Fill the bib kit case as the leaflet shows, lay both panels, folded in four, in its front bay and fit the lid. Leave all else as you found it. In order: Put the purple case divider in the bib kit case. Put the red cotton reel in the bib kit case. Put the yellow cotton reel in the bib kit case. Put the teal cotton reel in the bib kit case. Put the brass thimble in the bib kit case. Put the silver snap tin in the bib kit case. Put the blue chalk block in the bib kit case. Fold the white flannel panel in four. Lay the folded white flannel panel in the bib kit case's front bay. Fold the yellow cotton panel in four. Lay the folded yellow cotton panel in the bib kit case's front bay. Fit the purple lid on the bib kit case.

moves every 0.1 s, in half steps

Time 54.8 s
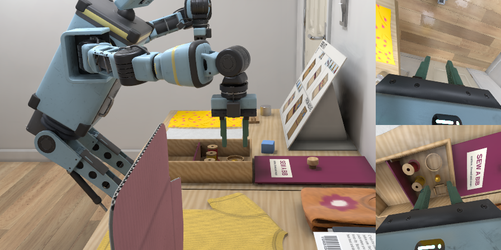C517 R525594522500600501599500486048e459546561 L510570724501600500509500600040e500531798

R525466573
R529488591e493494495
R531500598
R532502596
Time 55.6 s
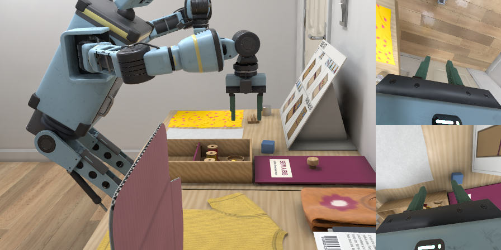C517 R538590562500600500599500486063e461546562 L510570724501600500509500600040e500531798

R532502602
R533498605
R535498604
R536498602
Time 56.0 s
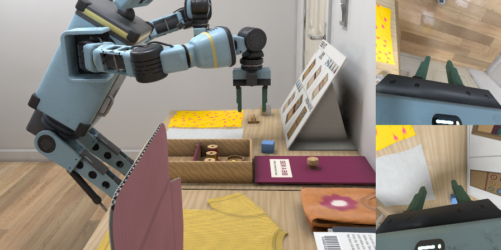C517 R545590585500600501599500486063e471547569 L510570724501600500509500600040e500531798

R534500601
R534500601e545492548
R532500601
R534498597
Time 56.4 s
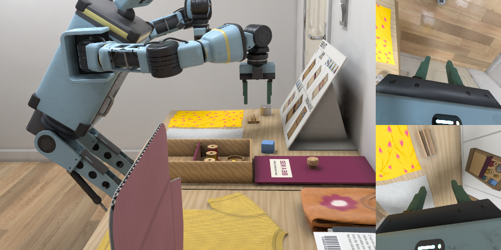C517 R552590607500600501599500486063e481546580 L510570724501600500509500600040e500531798

R532500596
R530500600
R530500602
R532500602
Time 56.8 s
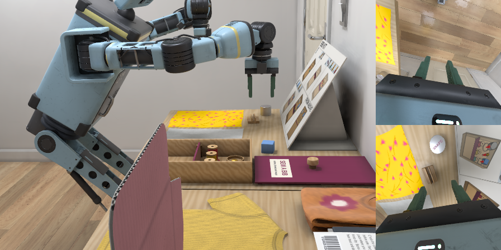C517 R560590632500600501599500486063e493545599 L510570724501600500509500600040e500531798

R529500593
R524502581
R517510553
R510520525
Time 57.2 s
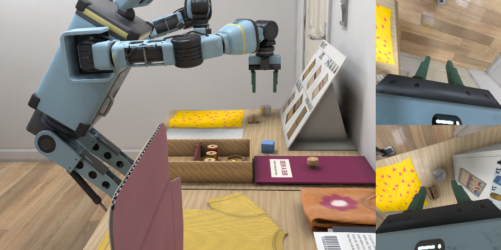C517 R564590646500600501599500486063e497545610 L510570724501600500509500600040e500531798

R504520506
R502512501
hold
hold
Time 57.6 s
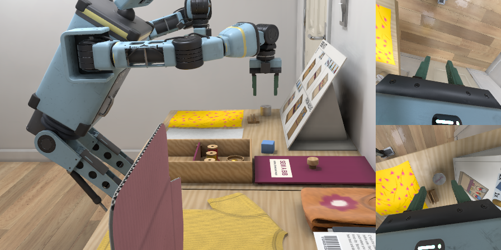C517 R565593647500600501599500486063e497546611 L510570724501600500509500600040e500531798

hold
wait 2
R499520496
R501540490
R503550492
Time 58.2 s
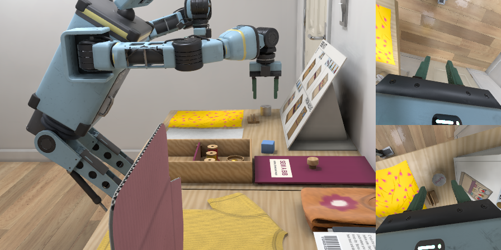C517 R565597646500600501599500486063e497548610 L510570724501600500509500600040e500531798

R503548499
R499542502
R497536501
R498520499
